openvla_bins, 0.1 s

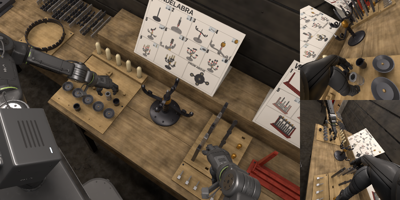R 183 205 871, -1 46 89, -18 -87 45, 81, tips 13 -10 103, 18 89 104, 3 89 105, -11 90 102, -24 88 86. L -193 -32 1298, 0 46 89, -98 16 -9, 45, tips 13 -10 104, 20 -68 106, 5 -69 105, -9 -34 55, -18 -33 50. Base. Camera 1190, 1 -46 -89

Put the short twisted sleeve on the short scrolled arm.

128 128 128 128 128 128 255 128 128 128 128 128 128 128 128 128 128 128 128 128 128 128 128 128 128 128 128 129 86 128 124 128 128 132 128 128 132 128 128 128 128 128 128 128 128 128 128
